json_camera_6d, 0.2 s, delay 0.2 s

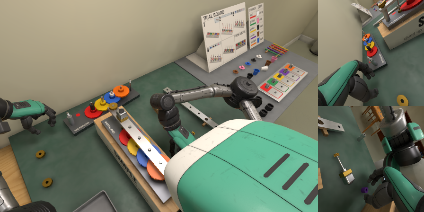R 72 176 622, -19 82 54, 92 34 -20, 30, tips 15 24 124, 24 69 125, 7 69 125, -10 40 66, -22 39 60. L -407 73 627, -8 66 75, -60 57 -57, 33, tips 15 -22 125, 24 -70 125, 7 -71 126, -10 -40 66, -21 -39 59. Base. Camera 621, 8 -66 -75
{"right": {"position": [0.072, 0.176, 0.622], "rotation": [0.351, -0.452, 0.820, 0.917, 0.345, -0.203], "gripper": 0.030, "thumb": [0.015, 0.024, 0.124], "index": [0.024, 0.069, 0.125], "middle": [0.007, 0.069, 0.125], "ring": [-0.010, 0.040, 0.066], "little": [-0.022, 0.039, 0.060]}, "left": {"position": [-0.407, 0.073, 0.627], "rotation": [0.798, 0.493, -0.348, -0.598, 0.568, -0.566], "gripper": 0.033, "thumb": [0.015, -0.022, 0.125], "index": [0.024, -0.070, 0.125], "middle": [0.007, -0.071, 0.126], "ring": [-0.010, -0.040, 0.066], "little": [-0.021, -0.039, 0.059]}, "base": [0.000, 0.000, 0.000]}

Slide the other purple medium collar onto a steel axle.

{"right": {"position": [0.072, 0.182, 0.627], "rotation": [0.352, -0.452, 0.820, 0.917, 0.344, -0.203], "gripper": 0.031, "thumb": [0.015, 0.024, 0.124], "index": [0.024, 0.069, 0.126], "middle": [0.007, 0.069, 0.125], "ring": [-0.010, 0.040, 0.066], "little": [-0.021, 0.039, 0.060]}, "left": {"position": [-0.407, 0.073, 0.627], "rotation": [0.798, 0.493, -0.348, -0.598, 0.568, -0.566], "gripper": 0.033, "thumb": [0.015, -0.022, 0.125], "index": [0.024, -0.070, 0.125], "middle": [0.007, -0.071, 0.126], "ring": [-0.010, -0.040, 0.066], "little": [-0.021, -0.039, 0.059]}, "base": [0.000, 0.000, 0.000]}
